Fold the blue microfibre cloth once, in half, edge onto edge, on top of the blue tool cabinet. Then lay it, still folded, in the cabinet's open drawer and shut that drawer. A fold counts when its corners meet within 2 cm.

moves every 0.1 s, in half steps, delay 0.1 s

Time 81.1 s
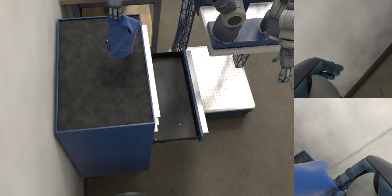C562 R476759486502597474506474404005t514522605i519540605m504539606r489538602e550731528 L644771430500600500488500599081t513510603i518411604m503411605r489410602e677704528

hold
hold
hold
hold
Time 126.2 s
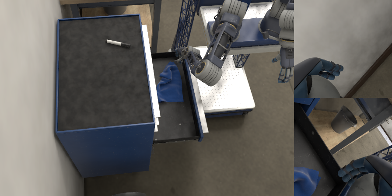C562 R563904536500600500470500595042t513512604i518567605m503567605r489567602e581808449 L644771430500600500487500599081t513510603i518411604m503411605r489410602e677704528

hold
R485504496498490499500
R471506488498482499500
R461510486500474500500
R455512484502468501500
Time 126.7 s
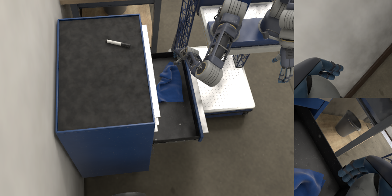C562 R559905534500600500462500592042t513512604i518567605m503567605r489567602e582809449 L644771430500600500487500599081t513510603i518411604m503411605r489410602e677704528

R450514483500464500500
R450512483500464500500e535540496
R453512483499466502500
R456510482499470502500
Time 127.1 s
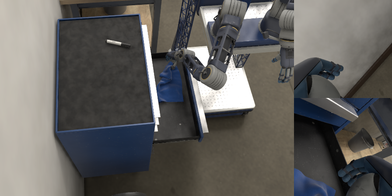C562 R547909529500600500437500578042t513512604i518567605m503567605r489567602e590818448 L644771430500600500488500599081t513510603i518411604m503411605r489410602e677704528

R462508487500476500500
R472506491500482500500
R485502496500490500500
hold
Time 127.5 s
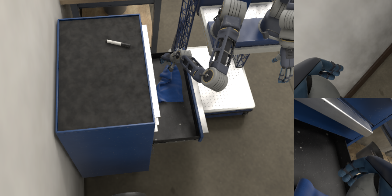C562 R541910527500600500427500569042t513512604i518567605m503567605r489567602e592822449 L644771430500600500488500599081t513510603i518411604m503411605r489410602e677704528

hold
hold
R494516498t500505500i500495500m500495500r500495500
R488534493499502502500
R483546490499504502500t500505500i500495500m500495500r500495500e494522511
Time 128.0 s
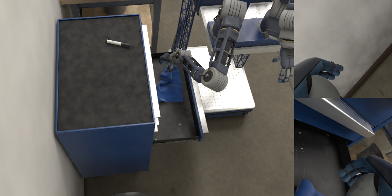C562 R540912526500600500427500568038t513514605i518564605m503565606r489565602e591824450 L644771430500600500487500599081t513510603i518411604m503411605r489410602e677704528

R480548490500504500500i500499500m500499500e492522511
R482544491500504500500t501509498i500495499m500497499
R487536490t500504499i500497499
R493520492t501510498i500493499m500496499
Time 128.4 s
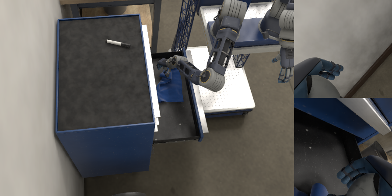C562 R536921524500600500429500570030t513519604i518561605m503561605r490561602e589827452 L644771430500600500488500599081t513510603i518411604m503411605r489410602e677704528

Rt499496501i500502501m500500501
hold
hold
R500500503m500501500
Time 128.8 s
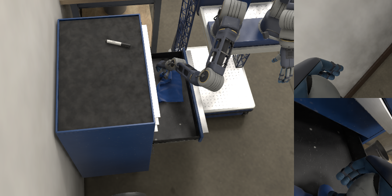C562 R536924523500600500429500570026t513521604i518559605m503560605r490561602e589828452 L644771430500600500487500599081t513510603i518411604m503411605r489410602e677704528

R502510501t500499500
R502522501
R503528500
R502528501
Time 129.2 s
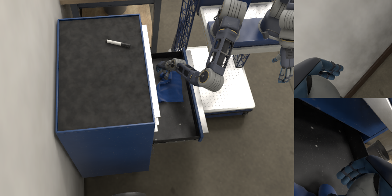C562 R536927523500600500429500570030t512518604i518560605m503561605r490561602e589831453 L644771430500600500488500599081t513510603i518411604m503411605r489410602e677704528

R502524501
R502518501
R502512501
R502504501
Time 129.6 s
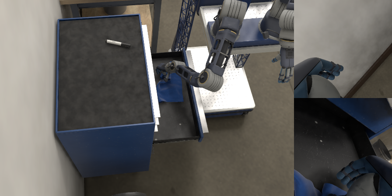C562 R536931523500600500429500570030t512518604i518560605m503561605r490561602e590833454 L644771430500600500488500599081t513510603i518411604m503411605r489410602e677704528

hold
hold
hold
Rt500504501i500494500m500495500r500495500
hold
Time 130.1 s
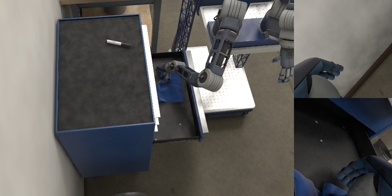C562 R536932523500600500429500570030t512518604i518560605m503561605r490561602e589833455 L644771430500600500488500599081t513510603i518411604m503411605r489410602e677704528

Rt500505500i500494500m500494500r500495500
Rt500506500i500494500m500494500r500495500
Rt500507500i500494500m500494500r500495500
R502502501i500494500m500494500r500495500
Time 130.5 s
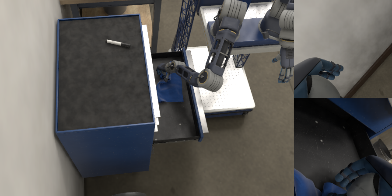C562 R536932523500600500429500570019t512521605i518552606m503553606r489554602e589833454 L644771430500600500487500599081t513510603i518411604m503411605r489410602e677704528

Rt501507500i500494500m500494500r500495500
Rt500508499i500494499m500494499r500495500
R500504500t500508499i500493499m500494499r500495500
R501502498t500507499i500494499m500494499r500495500
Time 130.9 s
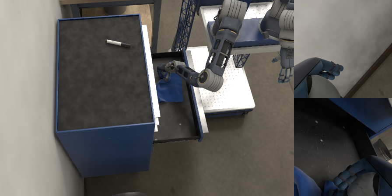C562 R536932523500600500429500570006t512527605i518546606m503547606r489549602e589833454 L644771430500600500488500599081t513510603i518411604m503411605r489410602e677704528

R503502500t500507500i500494499m500495500r500495500
R503502500t500502499i500494498m500494499r500494500
R504504498t501507498i499496499m500497499r500494500
Rt502517494i499491496m501494497
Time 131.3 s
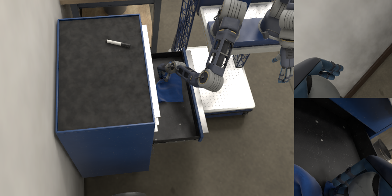C562 R536932523500600500429500570001t512529606i518543606m503543606r489542603e590833454 L644771430500600500488500599081t513510603i518411604m503411605r489410602e677704528

Rt503524491i498488495m501493496
Rt503525490i498487494m501492496
R501502498
R501502498m501491495
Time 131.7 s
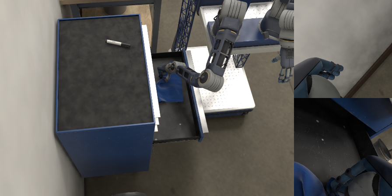C562 R537932523500600500429500570000t512539603i518537604m503543607r489538603e590834454 L644771430500600500487500599081t513510603i518411604m503411605r489410602e677704528

R503502500
Ri498490495m502490495
Rt504517492
R500502500
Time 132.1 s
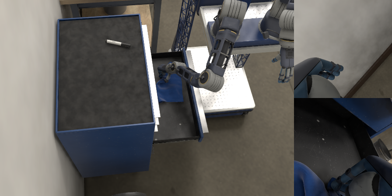C562 R537932522500600500429500570000t511539603i518537604m502543607r489538603e590834454 L644771430500600500488500599081t513510603i518411604m503411605r489410602e677704528

hold
R499502502
R494502508500504500500
R490500517500508500500
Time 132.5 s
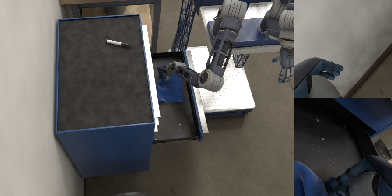C562 R537933523500600500429500571000t512539603i518537604m505543607r489538602e590834454 L644771430500600500488500599081t513510603i518411604m503411605r489410602e677704528

R485500524498512499500
R484502528498512499500
R483502530500512500500
R486500529500512500500
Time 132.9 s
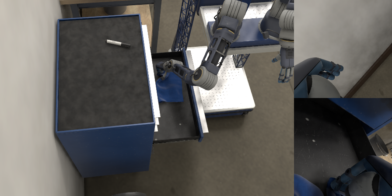C562 R533933527500600500435500576000t511539603i518537604m505543607r489538602e582832457 L644771430500600500487500599081t513510603i518411604m503411605r489410602e677704528

R487500530500512500500
R489500532500514500500
R492500531500514500500
R492502531499514502500
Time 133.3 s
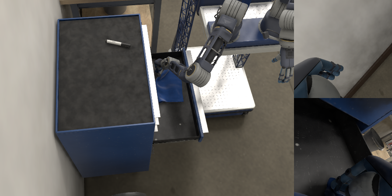C562 R531932534500600500444500583000t510540603i518536603m505541606r489538602e572830461 L644771430500600500488500599081t513510603i518411604m503411605r489410602e677704528

R493500532499514502500
R493500532500514500500
R494500531500512500500
R496500525500510500500
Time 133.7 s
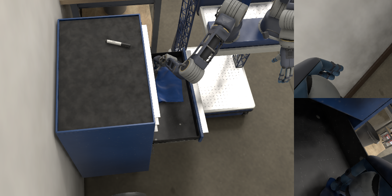C562 R529933540500600500451500587000t511540603i518535603m505542606r489538602e566829465 L644771430500600500488500599081t513510603i518411604m503411605r489410602e677704528

R498500516
R500500507500502500500
hold
hold
Ri498493496
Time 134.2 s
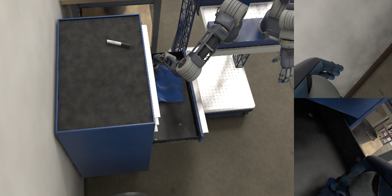C562 R529932542500600500455500589000t511540603i518535603m505542606r489538602e562828467 L644771430500600500488500599081t513510603i518411604m503411605r489410602e677704527

R500496500t503509496i499498499m499496497r500504500
R499492502t502495500i500509502m499505499r499511500
R500488500t502485502i500517502m499512500r500513500
R501472498t502483503i500517502m499512501r500509500
R505456494m500507499r501508500
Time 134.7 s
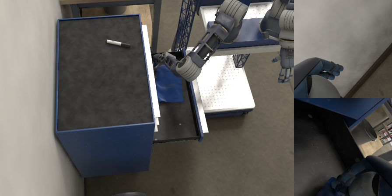C562 R529931542500600500454500589000t510539601i518540603m504548606r489547602e562827467 L644771430500600500488500599081t513510603i518411604m503411605r489410602e677704527

R515446496500504500500t501493501m500502499r500505500
R530444500500506500500
R556452499500510500500
R578460499500514500500e535478466
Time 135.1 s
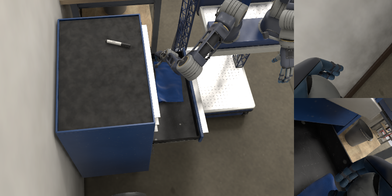C562 R532921541500600500456500590017t512524605i518554606m504554605r489554602e562818463 L644771430500600500487500599081t513510603i518411604m503411605r489410602e677704527

R588462503500516500500
R585460506501516498500
R570464503501514498500
R552472501500510500500
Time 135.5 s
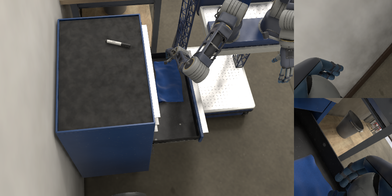C562 R549912541500600500466500594018t513524605i518554606m504554605r489555602e569814457 L644771430500600500488500599081t513510603i518411604m503411605r489410602e677704527

R527484500
R509494502
hold
hold
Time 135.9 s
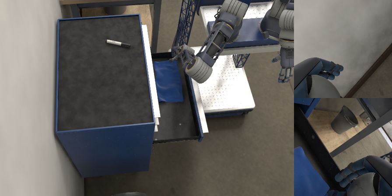C562 R556909541500600500471500596018t513524605i518554606m504554605r489555602e571811455 L644771430500600500487500599081t513510603i518411604m503411605r489410602e677704528

hold
R504502478500502500500t500495500i500505500m500505500r500505500
R509502452502504501500t500494500i500506500m500506500r500506500
R511502428502506501500
R513504412503506500500
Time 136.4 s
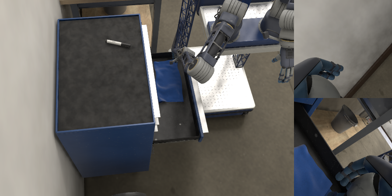C562 R557909536499600501472499596025t512521605i518558606m504558605r489559602e574808453 L644771430500600500487500599081t513510603i518411604m503411605r489410602e677704527

R514508401503508500500
R513512395503508500500
R515512394502508501500
R516514395502508501500e539472484
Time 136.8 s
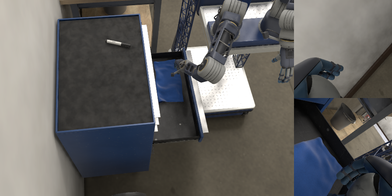C562 R560911513499600503478497597029t512518605i518560606m504560605r489561602e587797446 L644771430500600500488500599081t513510603i518411604m503411605r489410602e677704528

R518522399503508500500e531486488 Le500502500
R516528405503508500500
R517532410500506500500
R515532419500506500500
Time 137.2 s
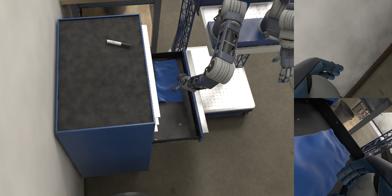C562 R564915494499600505483495598029t512518605i518560606m504560605r489561602e592795444 L644771430500600500487500599081t513510603i518411604m503411605r489410602e677704528

R512526434500506500500
R507520453500504500500
R505510476
hold
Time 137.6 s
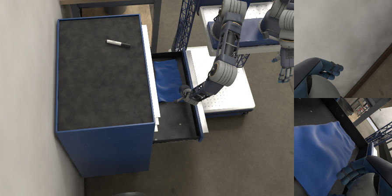C562 R567922479499600506487494599029t512518605i518560606m504560605r489561602e596800443 L644771430500600500487500599081t513510603i518411604m503411605r489410602e677704528

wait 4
R499498502
hold
R499500502
hold
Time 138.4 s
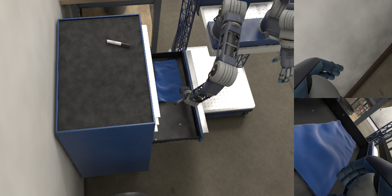C562 R567922478499600506487494599029t512518605i518560606m504560605r489561602e596799443 L644771430500600500488500599081t513510603i518411604m503411605r489410602e677704528

hold
R499500502
R500514503
R501530506
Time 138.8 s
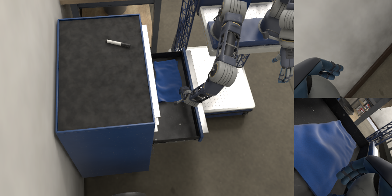C562 R567922478499600506487494599029t512518605i518560606m504560605r489561602e596800443 L644771430500600500488500599081t513510603i518411604m503411605r489410602e677704528

R501538508
R501538506
R502532504
R500522503
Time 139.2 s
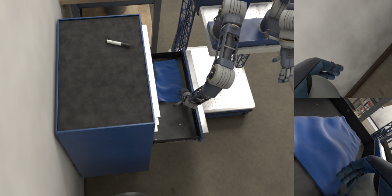C562 R567931479499600506487494599029t512518605i518560606m504560605r489561602e596807444 L644771430500600500487500599081t513510603i518411604m503411605r489410602e677704528

R499512502
R500506503
R502504501
R500504500
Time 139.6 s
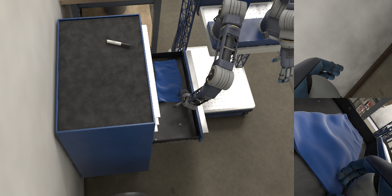C562 R567933480499600506487494599029t512518605i518560606m504560605r489561602e596811445 L644771430500600500488500599081t513510603i518411604m503411605r489410602e677704528

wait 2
Rt500506500i500494500m500495500r500495500
R500504503
Ri500493500m500495500r500495500
R500502503t501506500i500493500m500495500r500495500
R500502503t501506499i500493499m500495500r500495500
